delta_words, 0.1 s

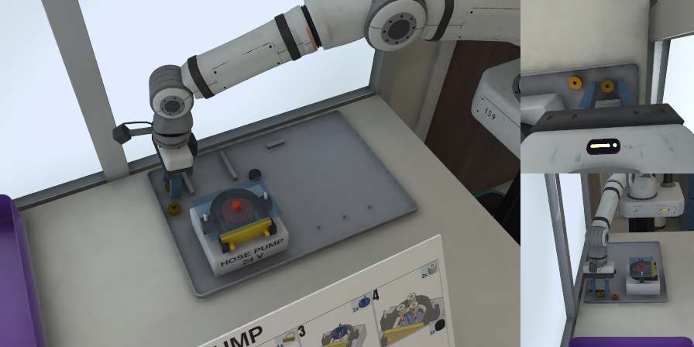R -183 774 654, -13 99 -6, -39 0 92, 37. Camera 794, -1 75 66, 100 1 0

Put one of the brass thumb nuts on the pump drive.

R right 0 close 20
